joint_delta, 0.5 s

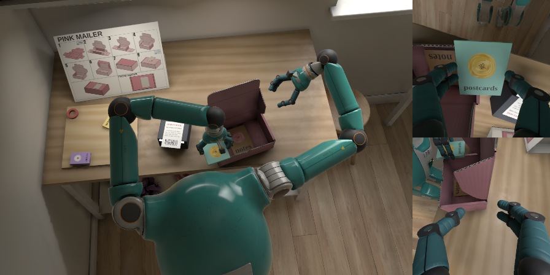R joints 24 88 25 91 131 -100 19, 415 -394 972, 0 70 -72, 100 1 0, 58, tips 0 -38 145, 12 37 147, -12 37 147. L joints 137 25 -78 110 108 -82 26, 298 -107 912, -1 0 -100, -5 100 0, 85, tips 0 52 146, 12 -50 146, -12 -50 146. Torso joints 366. Base. Camera -302 57 2286, 43 -9 -90, -27 -96 -3

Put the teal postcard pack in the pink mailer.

R501500499500500501500500t500500500i500500500m500501501 L507324474215483493403485t500491500i500506500m500506500 B500500500
